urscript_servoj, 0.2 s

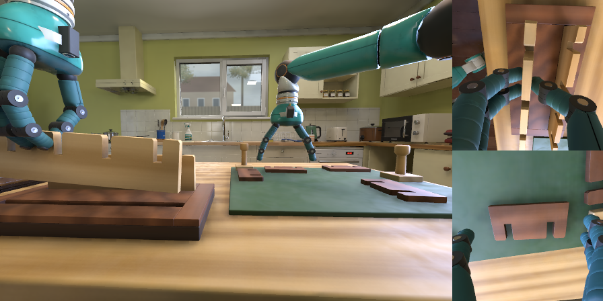R joints 113 76 -79 72 101 -91 -39, 599 -375 55, -1 1 -100, 49 87 0, 126, tips 0 -75 145, 12 74 147, -12 74 147. L joints 153 58 -114 104 -56 74 39, 471 105 109, -2 3 -100, 91 -41 -3, 3, tips 0 10 144, 12 -11 146, -12 -11 146. Torso joints 379. Base. Head -21 4. Camera 181 -32 109, 93 -35 -8, -35 -94 0
servoj([1.9656, 1.3237, -1.3875, 1.2593, 1.7616, -1.5965, -0.6774]) # right
rq_move(0) # right
set_thumb([0.000, -0.075, 0.145]) # right
set_index([0.012, 0.074, 0.147]) # right
set_middle([-0.012, 0.074, 0.147]) # right
servoj([2.6729, 1.0053, -1.9839, 1.8225, -0.9762, 1.2908, 0.6822]) # left
rq_move(248) # left
set_thumb([0.000, 0.010, 0.144]) # left
set_index([0.012, -0.011, 0.146]) # left
set_middle([-0.012, -0.011, 0.146]) # left
set_torso([0.379])
set_base([0.000, 0.000, 0.0000])
set_head([-0.3578, 0.0758])

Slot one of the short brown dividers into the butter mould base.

servoj([1.9701, 1.3231, -1.3892, 1.2670, 1.7514, -1.5970, -0.6686]) # right
set_thumb([0.000, -0.076, 0.145]) # right
set_index([0.012, 0.074, 0.146]) # right
set_middle([-0.012, 0.074, 0.146]) # right
servoj([2.6567, 1.0001, -1.9976, 1.8457, -0.9994, 1.2656, 0.7145]) # left
rq_move(255) # left
set_thumb([0.000, -0.019, 0.125]) # left
set_index([0.012, 0.013, 0.133]) # left
set_middle([-0.012, 0.013, 0.133]) # left
